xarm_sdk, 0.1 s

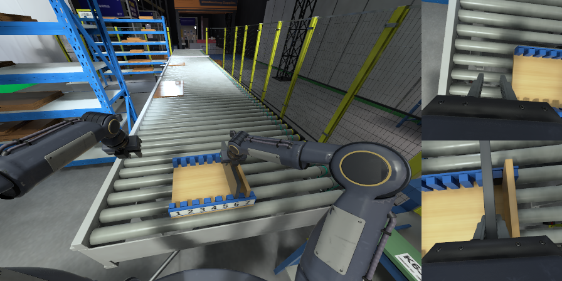R 556 -91 318, 42 7 -90, 16 -99 0, 18. L 489 321 431, 42 7 -91, 16 -99 0, 34. Base. Head 0 37. Camera 60 1 836, 80 0 -61, 0 -100 0
right.set_servo_cartesian([556.0, -90.6, 317.6, 180.0, -25.4, 9.2])
right.set_gripper_position(138)
left.set_servo_cartesian([488.9, 320.7, 431.5, 179.8, -25.0, 9.6])
left.set_gripper_position(261)
base.move(0.0, 0.0, 0.0)
head.move(0.1, 37.2)

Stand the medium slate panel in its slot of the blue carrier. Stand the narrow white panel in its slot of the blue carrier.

right.set_servo_cartesian([556.3, -91.0, 304.0, 179.6, -25.6, 9.4])
right.set_gripper_position(0)
left.set_servo_cartesian([488.8, 320.5, 431.6, 179.8, -25.0, 9.5])
base.move(0.1, 0.0, 0.0)
